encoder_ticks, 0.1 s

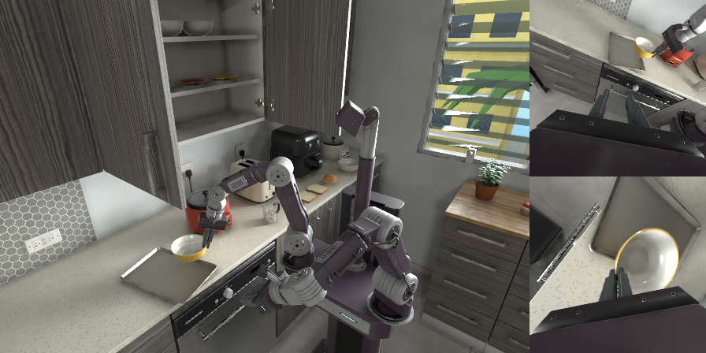R joints 60 8 112 6 42 62, 268 -514 1004, 21 -23 -95, 78 -55 30, 5. L joints -14 20 93 56 66 90, 419 -108 1100, -1 -78 -63, -98 -10 14, 36. Torso joints 606. Camera 899 398 1802, -68 -61 -41, -66 75 -2
2731,2138,3325,2112,2531,2757,5,1888,2271,3109,2689,2799,3067,36,606

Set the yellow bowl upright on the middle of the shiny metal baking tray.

2681,2185,3260,2100,2538,2807,0,1816,2344,3030,2671,2717,3142,36,606
